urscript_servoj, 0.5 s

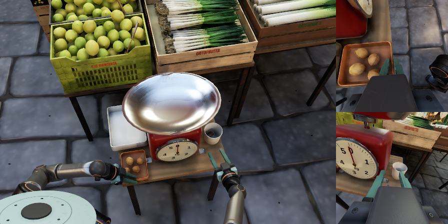R joints 105 42 -137 70 -145 -32 -118, 662 -206 724, 61 71 -34, 77 -63 8, 41. L joints 25 34 -45 127 36 -80 15, 399 61 583, 40 -42 -81, -71 -70 1, 16. Torso joints 62. Camera 42 -389 1983, 45 32 -83, 56 -83 -1
servoj([1.8334, 0.7358, -2.3945, 1.2137, -2.5307, -0.5533, -2.0611]) # right
rq_move(123) # right
servoj([0.4335, 0.5885, -0.7851, 2.2209, 0.6362, -1.3933, 0.2705]) # left
rq_move(205) # left
set_torso([0.062])

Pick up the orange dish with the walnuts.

servoj([0.4428, 0.5871, -0.7814, 2.2279, 0.6443, -1.4065, 0.2751]) # left
rq_move(255) # left
